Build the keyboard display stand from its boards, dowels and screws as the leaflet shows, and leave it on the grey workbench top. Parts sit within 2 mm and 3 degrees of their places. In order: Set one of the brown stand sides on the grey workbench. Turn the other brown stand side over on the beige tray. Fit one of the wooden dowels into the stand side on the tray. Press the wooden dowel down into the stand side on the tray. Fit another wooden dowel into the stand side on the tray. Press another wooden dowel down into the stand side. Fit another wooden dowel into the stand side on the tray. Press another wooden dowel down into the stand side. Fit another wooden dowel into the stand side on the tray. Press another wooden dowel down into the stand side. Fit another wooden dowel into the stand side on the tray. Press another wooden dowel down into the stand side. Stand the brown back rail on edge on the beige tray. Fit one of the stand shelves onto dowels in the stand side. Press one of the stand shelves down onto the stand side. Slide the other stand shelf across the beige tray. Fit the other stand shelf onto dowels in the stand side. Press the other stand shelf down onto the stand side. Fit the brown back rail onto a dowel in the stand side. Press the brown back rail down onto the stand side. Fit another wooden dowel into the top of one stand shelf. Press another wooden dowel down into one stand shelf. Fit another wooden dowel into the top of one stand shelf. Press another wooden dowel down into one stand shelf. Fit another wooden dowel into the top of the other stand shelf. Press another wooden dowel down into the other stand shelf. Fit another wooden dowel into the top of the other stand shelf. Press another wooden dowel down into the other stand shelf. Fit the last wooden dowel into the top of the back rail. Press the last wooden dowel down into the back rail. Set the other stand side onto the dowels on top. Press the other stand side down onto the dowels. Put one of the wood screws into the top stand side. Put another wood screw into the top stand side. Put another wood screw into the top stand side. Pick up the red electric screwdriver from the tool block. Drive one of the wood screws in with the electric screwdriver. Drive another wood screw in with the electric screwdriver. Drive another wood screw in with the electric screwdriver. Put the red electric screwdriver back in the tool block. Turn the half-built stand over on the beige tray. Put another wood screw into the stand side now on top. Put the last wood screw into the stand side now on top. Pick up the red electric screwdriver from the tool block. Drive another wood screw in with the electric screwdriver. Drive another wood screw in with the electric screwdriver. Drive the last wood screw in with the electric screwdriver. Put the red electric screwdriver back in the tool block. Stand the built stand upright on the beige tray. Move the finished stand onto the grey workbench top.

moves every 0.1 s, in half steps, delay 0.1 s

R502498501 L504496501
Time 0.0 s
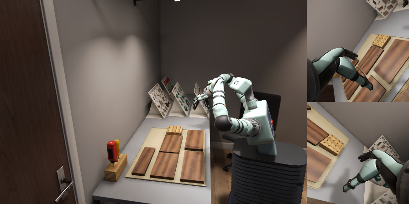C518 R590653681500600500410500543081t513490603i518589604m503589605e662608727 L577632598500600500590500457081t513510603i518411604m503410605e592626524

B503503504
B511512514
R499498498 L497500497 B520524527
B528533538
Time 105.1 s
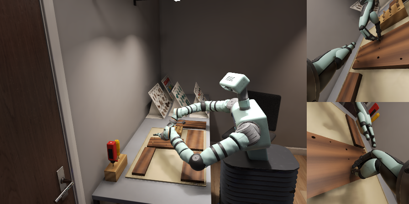C518 R520699630493600495417492445001t513532604i520546605m505545604e600658691 L506695600486596523549527417024t546412562i522380581m503371586e555673506

Rt500492501i500507500m500508501
hold
Rt500498500i500502500
hold
hold
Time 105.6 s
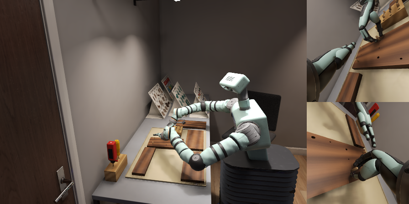C518 R520699630493600495417492445017t513525605i520554605m506554605e600658691 L506695600486596523549527417024t546412562i522380581m503371586e555673506

hold
R502494501
R502478499
R502460501500502500500
R504448509500512500500
R506446523501522498500
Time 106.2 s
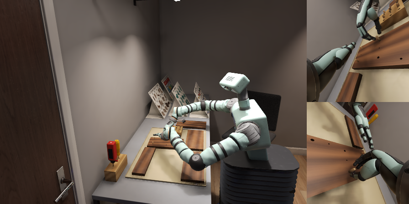C518 R520693631493600495416492447017t513525605i520554605m506554605e600654692 L506695600486596523549527417024t546412562i522380581m503371586e555673506

R507460542501528496500
R508482559502534494500 L502494501501500498500
R509500569502536494500 L501486513493502488500
R511512576504536495500 L502478528487502480500
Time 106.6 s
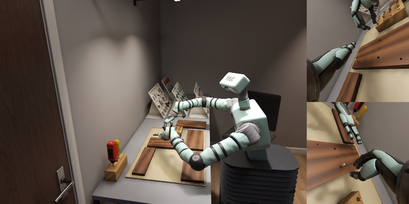C518 R521687639495600497407494465017t513525605i520554605m506554605e603649695 L506695601486596524549527417024t546412562i522380581m503371586e555673506

R511514578504536495500 L518480553488490484500
R510510572502534494500 L535488575490478493500
R506504543501520496500 L543500581496476505500
R504500514502506499500 L544512579504478516500
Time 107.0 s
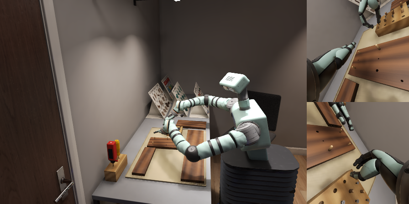C518 R523690658499600499400499493017t513525605i520554605m506554605e610647700 L511692614495599514559514421024t546412562i522380581m503371586e552667522

L538528576513490518500
R502496494 L532538568519502520500e524540538
L520542552518514518500e519534520
L510538536517522513500e514526508
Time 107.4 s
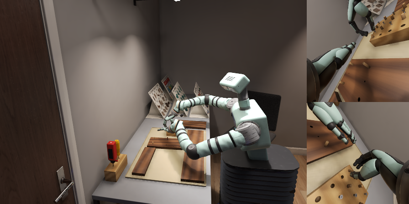C518 R523690658499600500400499494017t513525605i520554605m506554605e610647700 L518699631482596523560529425024t546412562i522380581m503371586e556674531

L504522516512516508500
L504506501
hold
hold
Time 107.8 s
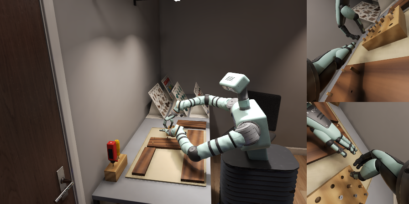C518 R523690658500600500400500494017t513525605i520554605m506554605e610647700 L519704635480593530552536422024t546412562i522380581m503371586e557676531

hold
L501496498
R501496496
hold
hold
